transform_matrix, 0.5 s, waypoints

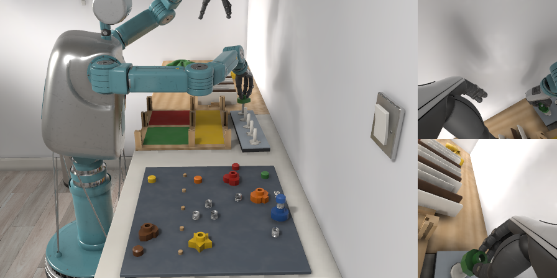R 661 -22 103, 3 3 -100, 77 63 4, 16, tips 15 27 124, 22 60 126, 4 57 125. L 562 81 413, 0 0 -100, -100 0 0, 96, tips 15 12 123, 21 -106 124, 4 -106 125. Base. Camera 103 -1614 652, 23 88 -41, 97 -25 0
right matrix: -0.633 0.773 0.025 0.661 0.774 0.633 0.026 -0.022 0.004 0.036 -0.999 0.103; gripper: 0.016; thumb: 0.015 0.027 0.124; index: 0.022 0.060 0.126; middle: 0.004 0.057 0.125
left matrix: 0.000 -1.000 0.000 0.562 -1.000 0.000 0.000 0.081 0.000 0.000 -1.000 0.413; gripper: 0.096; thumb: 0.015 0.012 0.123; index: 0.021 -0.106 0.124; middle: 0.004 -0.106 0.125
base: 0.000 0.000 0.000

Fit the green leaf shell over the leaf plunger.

right matrix: -0.679 0.734 -0.016 0.662 0.733 0.679 0.054 -0.024 0.050 0.025 -0.998 0.098; gripper: 0.001; thumb: 0.016 0.035 0.123; index: 0.021 0.052 0.123; middle: 0.004 0.056 0.126
